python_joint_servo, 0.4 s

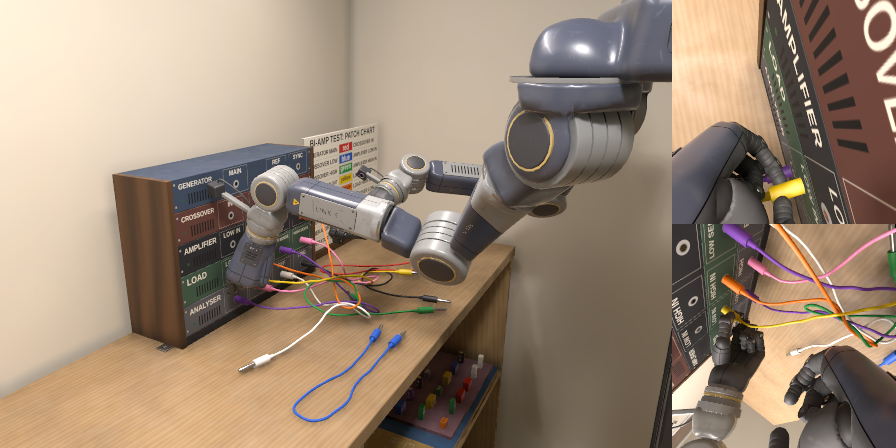R joints 54 49 -82 91 105 -51 110, 513 -17 1030, 17 95 27, 17 24 -95, 12, tips 17 28 107, 17 66 108, 7 44 74, -10 41 66, -21 39 59. L joints -35 51 48 64 -29 -78 103, 664 81 909, 52 -60 -60, 1 -70 71, 1, tips 15 -35 105, 19 -57 107, 6 -45 62, -10 -44 55, -22 -42 50. Torso joints 613. Base. Camera -5 840 1311, 49 -82 -28, -86 -51 -1
right.servo_j([0.935, 0.854, -1.423, 1.580, 1.827, -0.895, 1.925])
right.gripper.move(0.012)
right.move_thumb(0.017, 0.028, 0.107)
right.move_index(0.017, 0.066, 0.108)
right.move_middle(0.007, 0.044, 0.074)
right.move_ring(-0.010, 0.041, 0.066)
right.move_little(-0.021, 0.039, 0.059)
left.servo_j([-0.606, 0.893, 0.831, 1.118, -0.507, -1.358, 1.804])
left.gripper.move(0.001)
left.move_thumb(0.015, -0.035, 0.105)
left.move_index(0.019, -0.057, 0.107)
left.move_middle(0.006, -0.045, 0.062)
left.move_ring(-0.010, -0.044, 0.055)
left.move_little(-0.022, -0.042, 0.050)
torso.move(0.613)
base.move(0.000, 0.000, 0.000)

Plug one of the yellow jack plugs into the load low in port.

right.servo_j([0.940, 0.854, -1.426, 1.587, 1.824, -0.895, 1.928])
right.gripper.move(0.013)
right.move_thumb(0.017, 0.027, 0.106)
right.move_middle(0.006, 0.044, 0.073)
left.servo_j([-0.600, 0.898, 0.829, 1.115, -0.504, -1.354, 1.795])
left.gripper.move(0.007)
left.move_thumb(0.015, -0.030, 0.106)
left.move_index(0.019, -0.062, 0.107)
left.move_little(-0.022, -0.041, 0.050)
